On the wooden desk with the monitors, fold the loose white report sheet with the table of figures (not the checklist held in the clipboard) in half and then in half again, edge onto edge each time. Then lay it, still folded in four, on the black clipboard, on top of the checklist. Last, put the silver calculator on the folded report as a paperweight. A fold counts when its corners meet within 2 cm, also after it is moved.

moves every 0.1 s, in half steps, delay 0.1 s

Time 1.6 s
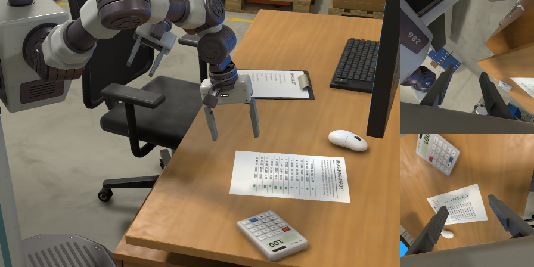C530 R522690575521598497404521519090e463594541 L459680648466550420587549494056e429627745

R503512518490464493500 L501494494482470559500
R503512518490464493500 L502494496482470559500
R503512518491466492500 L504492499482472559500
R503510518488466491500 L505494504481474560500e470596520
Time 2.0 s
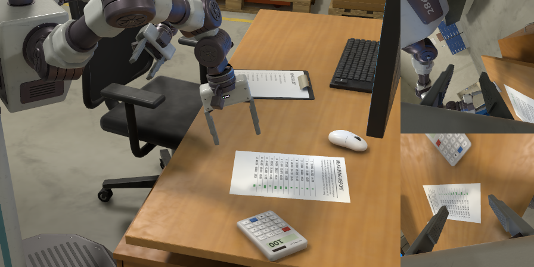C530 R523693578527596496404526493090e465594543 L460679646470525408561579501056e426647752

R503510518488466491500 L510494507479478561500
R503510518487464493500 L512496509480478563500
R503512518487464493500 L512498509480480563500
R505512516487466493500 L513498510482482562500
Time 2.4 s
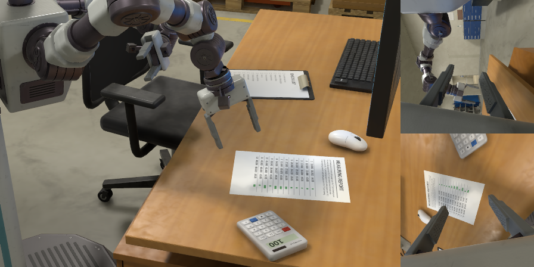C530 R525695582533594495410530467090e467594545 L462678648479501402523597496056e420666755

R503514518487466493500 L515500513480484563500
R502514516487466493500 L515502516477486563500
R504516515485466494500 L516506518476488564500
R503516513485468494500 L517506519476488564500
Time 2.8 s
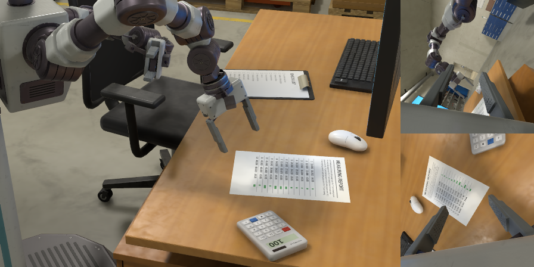C530 R526698585539592495422530444090e470595548 L466679651494480402481596482056e411683755

R503518513484468492500 L519508521476490564500
R503518513482468493500 L517510522475490562500
R501520512482466493500 L517514522475492562500e449558483
R500520510482468493500 L518516524472494562500e448552482
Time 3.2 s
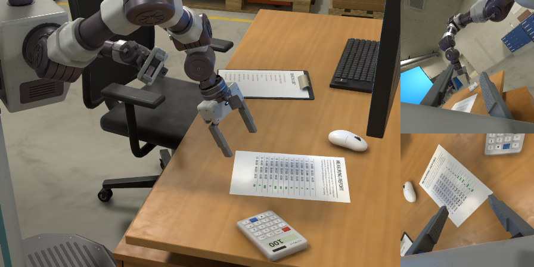C530 R527702588544590494439525425090e474596552 L470681655513465407444575464056e400698752

R499520506482468493500 L518518524471494560500
R499520506482468493500 L517520525471494560500
R499522506482468493500 L516524528469494559500
R498522504480470493500 L515526529467494558500
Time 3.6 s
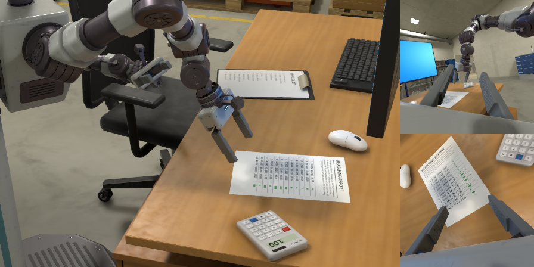C530 R527707589549587494459517411090e478598554 L474685660534457416422536450056e390708748

R498524501480470493500 L513530527465494560500
R498528501481472495500 L512530529465496560500
R498534501484474495500 L511532527464496558500
R497540500486478495500 L509534528462494556500e450524478
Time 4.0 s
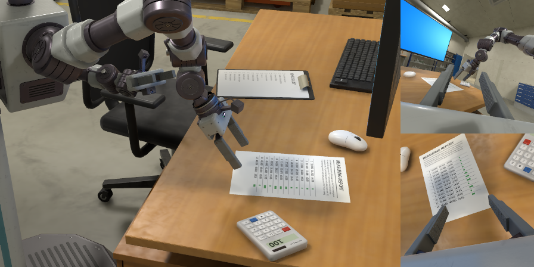C530 R527713589554584492478505403090e483602558 L477691665555456429418489444056e378716743

R497534500489484496500 L507538530461494555500e451522479
L506538531461492555500e451518479
L503536530458492554500e450518478
L499532528457490553500e453514478
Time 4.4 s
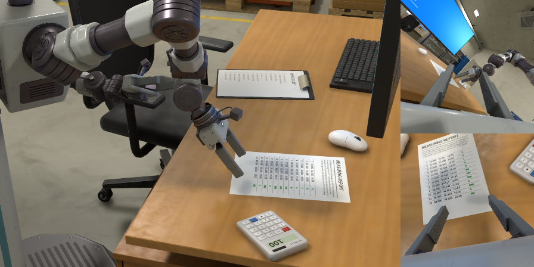C530 R527719589557582492487500401090e488607560 L478698670571462441431450448056e368721738

L498532527456490551500
L497534525456490551500
L493542528456488551500
L489554528455486550500
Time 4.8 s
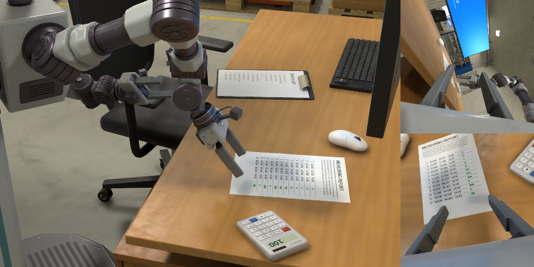C530 R527718589557582493487500401090e488607560 L478706676588477458462413468056e359723734

L486562528455484547500
L484566525454484548500
L487564520465486537500
L493562510
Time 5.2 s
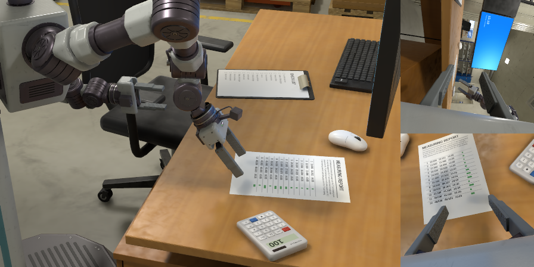C530 R527718589557582493487500401090e488607560 L476718682596497472496400496056e350725729

L498560501
L499560498500500500500
L497544500
hold
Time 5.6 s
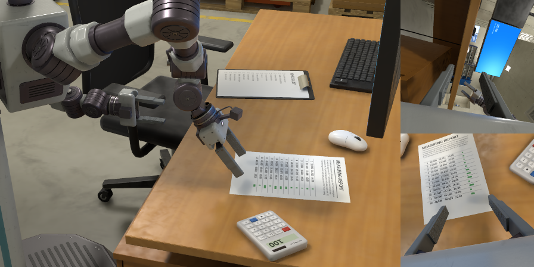C530 R527718589557582493487500401090e488607560 L475731682596500474500400500056e348726726

L498502501
hold
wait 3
Le503498508
R497496502 L496498501
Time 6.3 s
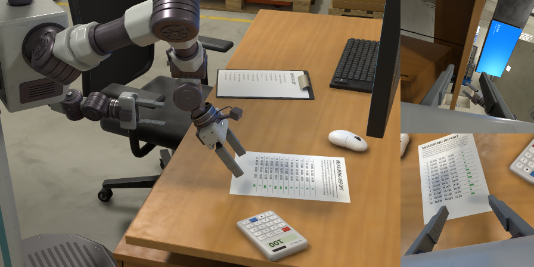C530 R527718589557582493487500401090e488607560 L475732682596500474500400500056e348727725

hold
L497498500
hold
hold
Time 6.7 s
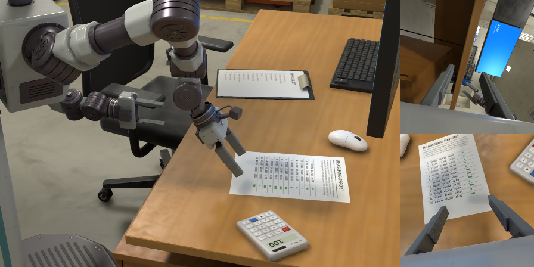C530 R527718589557582493487500401090e488607560 L475732683597500474500400500056e348726726

R500526497
R502552499
R500556497
R502536499
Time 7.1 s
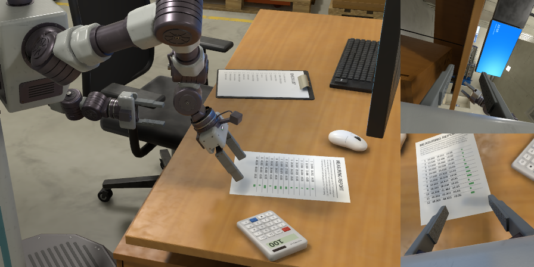C530 R527721589557582493487500401090e490611560 L475732682597500474500400500056e348726726

R498522501
R496514501
R497508500
R497506500
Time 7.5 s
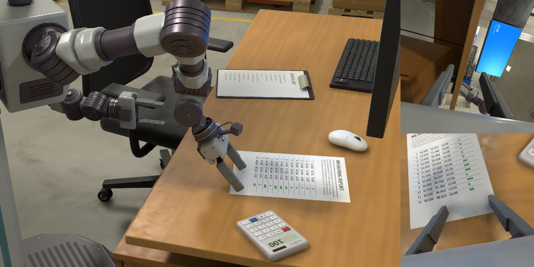C530 R528729589557582493487500401090e493616561 L475732682596500474500400500056e348726726

hold
hold
R476504501500486500500 L502498499
R456504501500472497500
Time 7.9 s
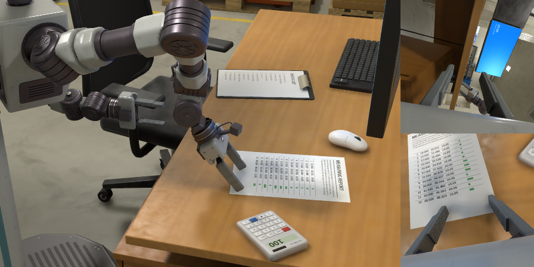C530 R528729589558581493487500401089e493617561 L475732682596500474500400500056e348726726

R447502503499464496500 L500498497
R452502506501464494500
R460502513501464494500
R465502520501464494500e405606382
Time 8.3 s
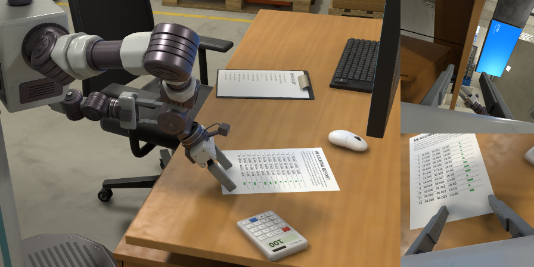C530 R520729590561579505508500400090e484625541 L475732682596500474500400500056e348726726

R471504525501464494500e426566423
R475504527502468496500e451524459
R478504524500468497500e469494479 L500500503
R478504524502466496500
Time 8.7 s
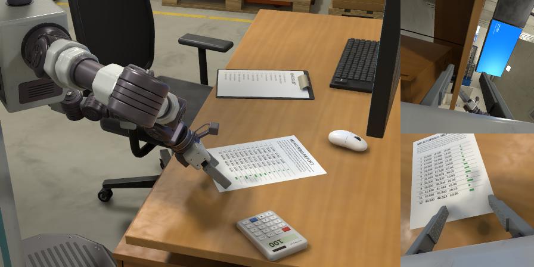C530 R515729594562576520531500405090e469638524 L475732682596500474500400500056e348726726

R477504525502462496500
R475504524502462496500
R475504527504460495500
R476502528504460495500
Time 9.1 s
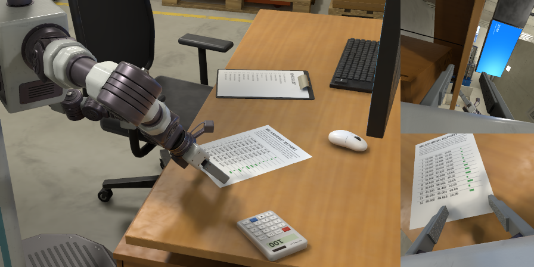C530 R512729598558574533549500413090e466635523 L476732682596500474500400500056e349727726

R476502528504460495500
R476502528505460496500
R475502527505460496500
R475502527505460496500
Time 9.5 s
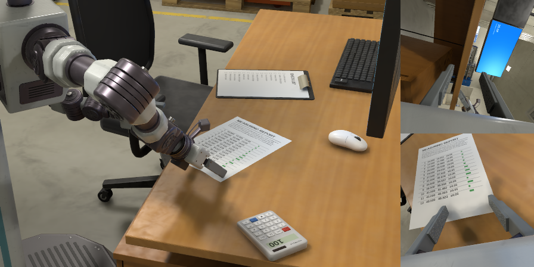C530 R507729604549570552573500431090e465633522 L476732682596500474500400500056e349727726

R477502525505460496500
R477502525506460498500
R475502527506462498500
R475502527504462499500
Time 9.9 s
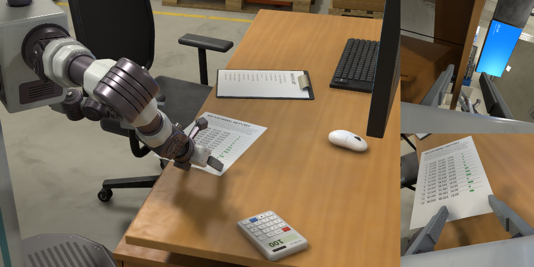C530 R503728609535567566588500453090e465633522 L476732682596500474500400500056e349727726

R478502524504466499500
R485502514502478499500
hold
hold
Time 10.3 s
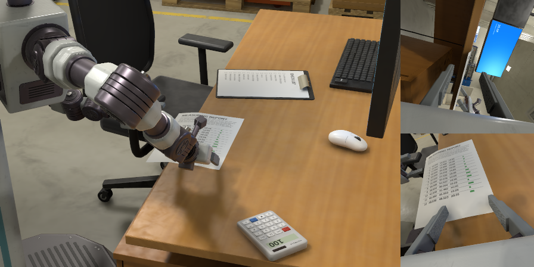C530 R500728613521564574596500472090e465636522 L476732682596500474500400500056e349727726

hold
hold
L525498493
L553498484
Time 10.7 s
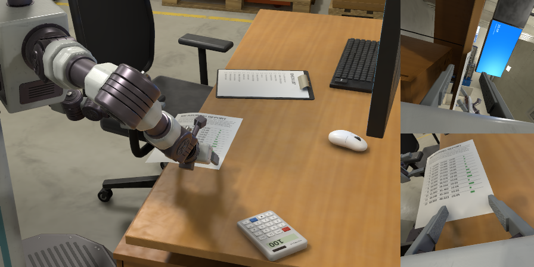C530 R500728613521564574596500473090e465636522 L476732682596500474500400500056e349727726

L573498480500502500500
L570498479500502500460
L568496481500502500460
L564496481500500500460
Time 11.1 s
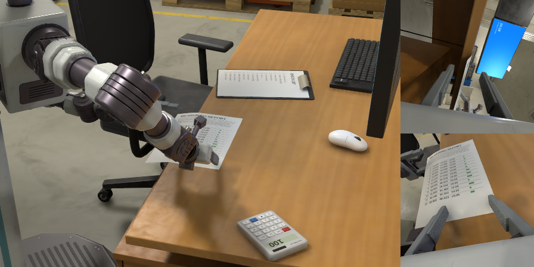C530 R500728613521564574596500473090e465636522 L488732679596500473500400500053e361730722

L544494489500500500460
L522494493501500502463
L510492497
L509490498500500500500
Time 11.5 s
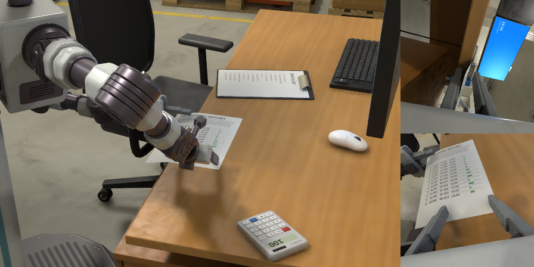C530 R500728613521564574596500473090e465636522 L498731676596500473500400500019e370731719

hold
hold
hold
hold
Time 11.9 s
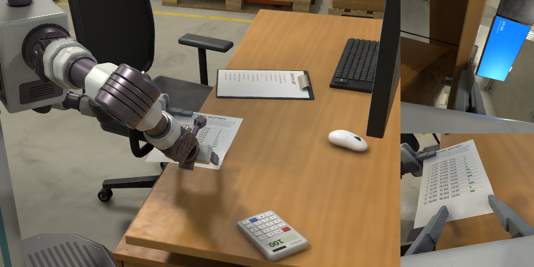C530 R500728613521564574596500473090e465636522 L499730676596500473500400500002e371731719

L498498501
hold
hold
L497482500516500495500
L499466498530500490500
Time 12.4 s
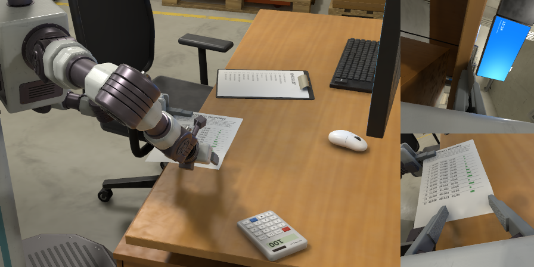C530 R500728613521564574596500473090e465636522 L499730676596500473500400499002e371731719

L498456497539500488500e513488520
L495458494539500488500e515488519
L494458489539500488500
R497504500 L496458488539500488500
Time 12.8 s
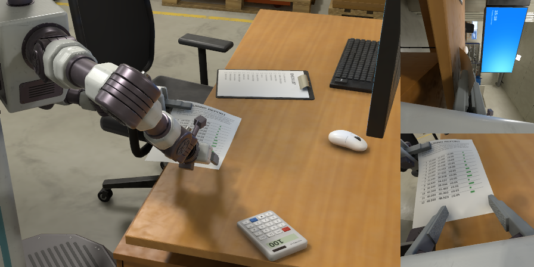C530 R500728613521564574596500473090e465636522 L499722675596500473493404473002e373730722

R498504501 L496458485539500488500
R500504500 L497460482540500487500
R502504499 L497464480539500488500
R503504498 L497464477539500488500
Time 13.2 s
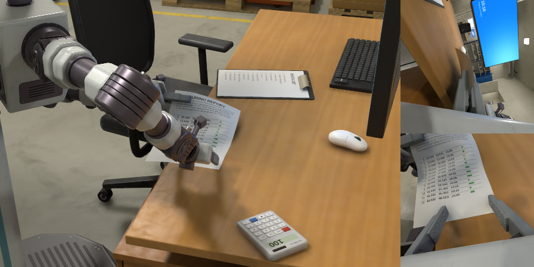C530 R500728613520564574596500474090e465636522 L499714672596500473485416448002e376729723

R506504498 L499464476539500488500
R508504497 L499466473539500488500
R508504497 L498468471539500488500
R508504497 L499470468539500488500
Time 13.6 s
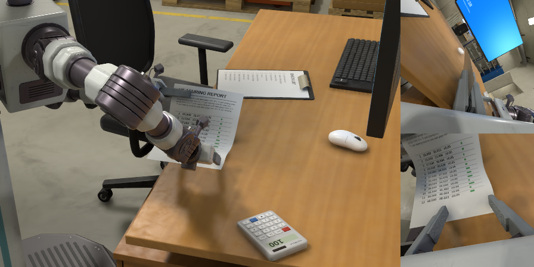C530 R501728613520564574596500474090e465636522 L499707666596500473479434428002e380729721

R508504497 L500472467539500488500
R509504496 L499476466539500488500
R509504496 L498476464540500487500
R509504496 L498480464540500487500
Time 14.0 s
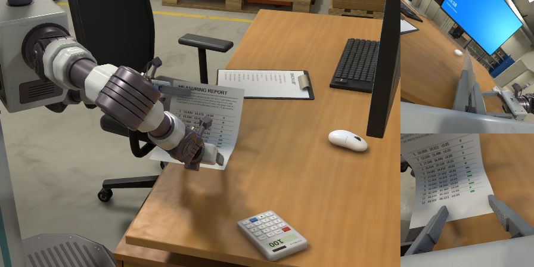C530 R503728612520564574596500474090e465637522 L499703660596500472475455414002e384730717

R509504496 L500482460539500488500
R511504494 L500484460539500488500e523502467
R511504494 L500488460539500488500
R511504494 L500490460539500488500
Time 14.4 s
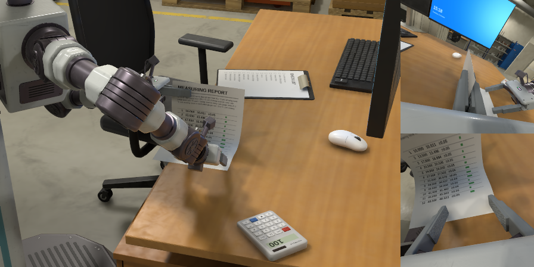C530 R505728612520564574596500474090e465637522 L499699653596500472473482405002e388731710

R509504496 L500492460539500488500
R509504496 L500494460539500488500
R512504496 L497498460539500488500
R512504496 L497500460540500487500
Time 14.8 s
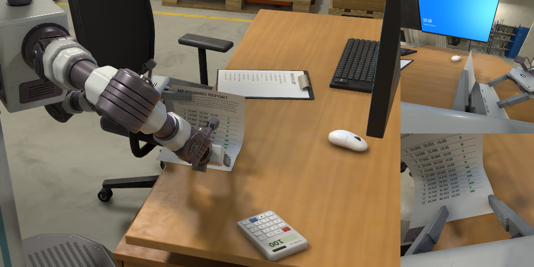C530 R508728611520564574596500474090e465638522 L500698643596500472472513405002e392732703

R509504496 L497504460542500488500
R509504496 L498504461539500488500
R509504496 L498506461539500488500
R509504496 L498510461539500488500
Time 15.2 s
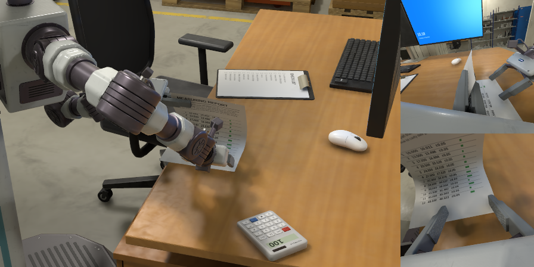C530 R510728610520564574596500474090e466639521 L499698636596500472474538411002e393732696

R508504497 L496512462539500488500
R506504498 L496516465539498488500
R506504498 L495516466540500487500
R505504496 L495520466540500490500e512498486
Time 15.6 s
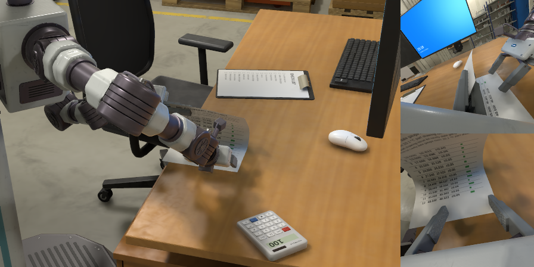C530 R512728610520564574596500474090e466640521 L499701628596500473479565427002e394732690

R503504498 L495522471540500490500
R503504498 L495522471539500488500
L493524475540500487500
L492526476540500487500
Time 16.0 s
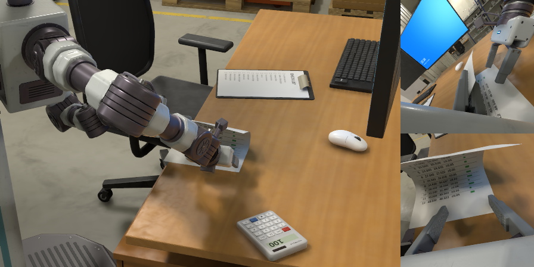C530 R513728610520564574596500474090e466640521 L499705622596500473484582444002e396732688

R499504498 L493528480539500488500
L493528480539500488500
L494528482539500488500
L493530485539500488500
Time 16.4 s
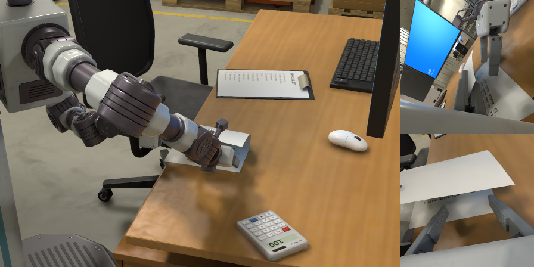C530 R513728610520564574596500474090e466640521 L497712617596500473493596472002e396732687

L495532486540500490500
R499502498 L496530491537500489500
R498496497 L496520495524500492500
R497488492 L497508500
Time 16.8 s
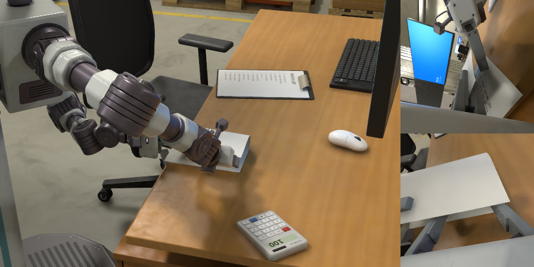C530 R513728609520564574596500474090e466640521 L497718615596500472500600498002e397732686

R490484477
R485486461
R481490449
R484488452498500501500 L498500501501500502500
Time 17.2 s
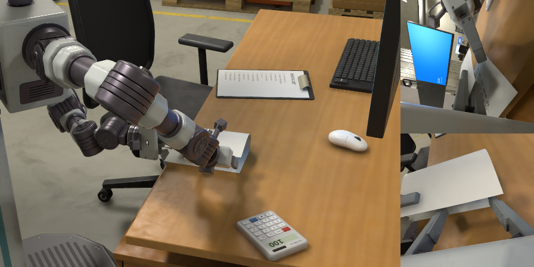C530 R512726605520564574596500473090e465634522 L497718615596500473500600500002e397732687

R489466466485500504500e496430518 L500514500501500504500
R493444488472502509500e500406533 L498528501502500506500
R492438519463502511500e510404546 L497534502502500506500
R486444541461500512500e523414560 L497534502502500506500
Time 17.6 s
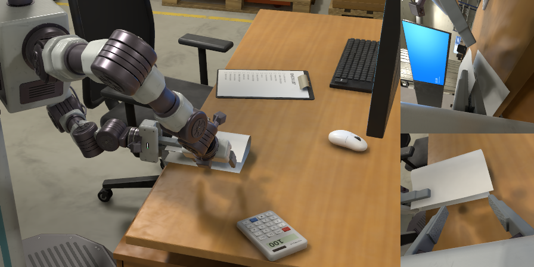C530 R510719598518574565596500472090e464619525 L497722615596503473497600501002e396732686

R484454558461500512500e540418582 L497526500
R483462561463500511500 L499520498
R485476547475500507500
R491488522 L498502501
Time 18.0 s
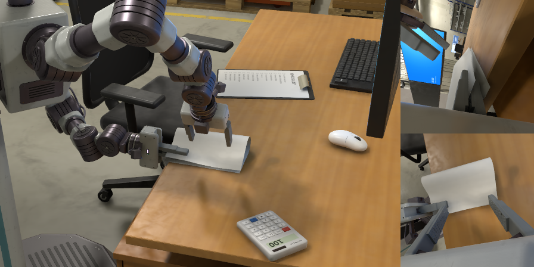C530 R508711607513588546596500472090e470602541 L497727615596505473495600501002e395732686

R497496502
hold
hold
hold
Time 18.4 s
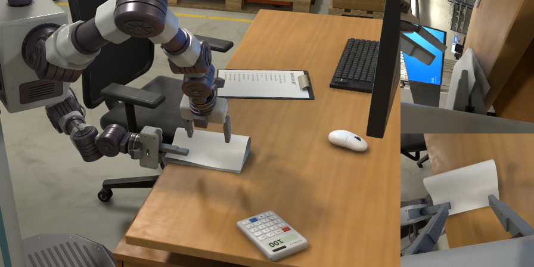C530 R507710610512590542596500472090e472599545 L497727615596505473495600501002e395732686

R506502538491500502500
R511508574484500505500e564486597
R514512600479498506500e576498616
R514516597479498506500e569518601
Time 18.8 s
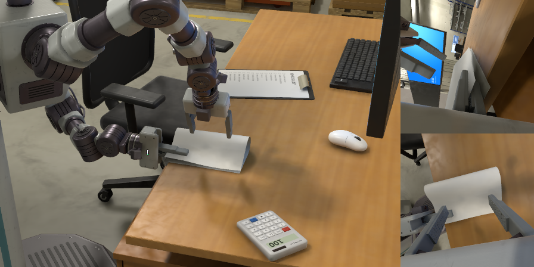C530 R509711619510593535596500472090e478597555 L497727615596505473495600501002e395732686

R511528577485500504500e561538577
R508540557492500503500e554552552
R506546538e543558527
R506546528e536556518
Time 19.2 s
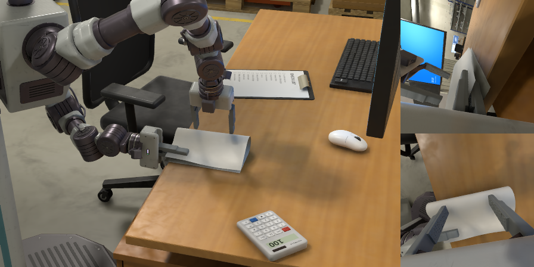C530 R511718634507596526596501473090e490603572 L497727615596505473495600501002e395732686

R504540522e527544515
R503534520
R503528518
R503524513
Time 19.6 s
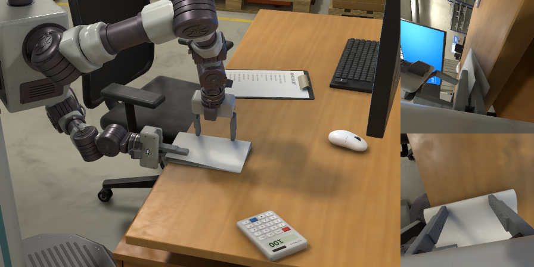C530 R512726638507596527596501473090e496612576 L497727615596505473495600501002e395732686

R500516507
R500512503
R498508501
R498508501
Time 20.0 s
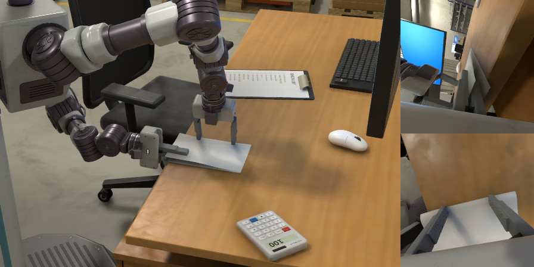C530 R513730640507596527596501473089e498615579 L497727615596505473495600501002e395732686

hold
R497506500500500500500
R497496500
R498486501
R499484508
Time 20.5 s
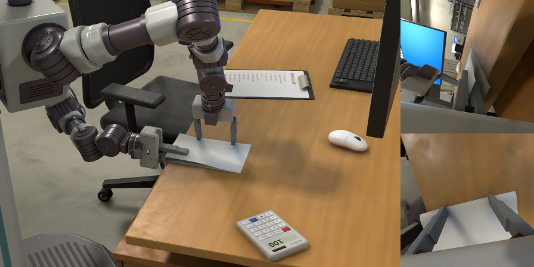C530 R513730640507596527596500473090e498615579 L497727615596505473495600501002e395732686

R501486514
R501496514
R502504509
R498510504
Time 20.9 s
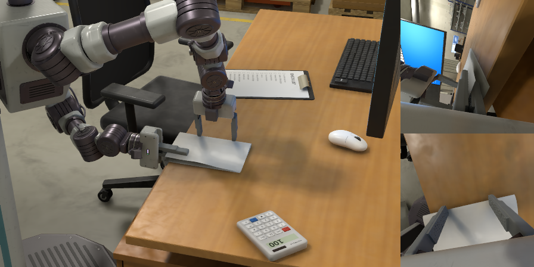C530 R513728642507596527596500473090e498613580 L497727615596505473495600501002e395732686

R498510501
R498510501
R498510501
R498508501
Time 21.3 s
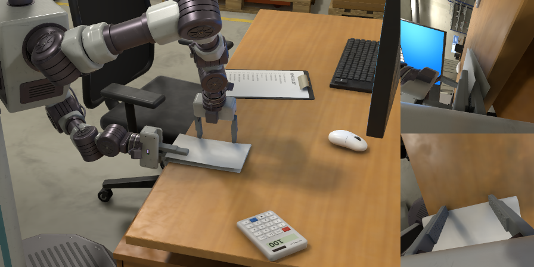C530 R513730642507596527596500473089e498615582 L497727615596505473495600501002e395732686

L497500500501500502512
L496498501
L496494501500500500500
L497496502
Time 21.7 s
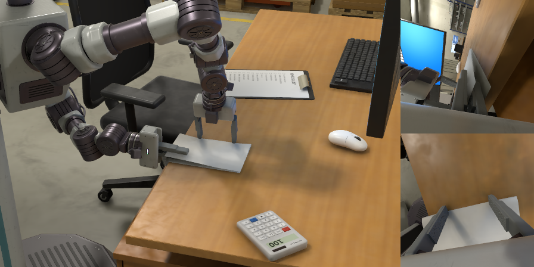C530 R513730642507596527596500473089e498615582 L497727615596505473495600501007e395732686

L498496501
L497494502
L492492503
L475492507
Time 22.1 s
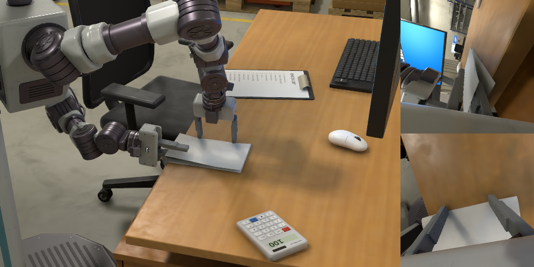C530 R513730642507596527596500473089e498615582 L496726615596505473495600501014e395732686

L454494512
L441498518
L440498521e463510524
L439500519
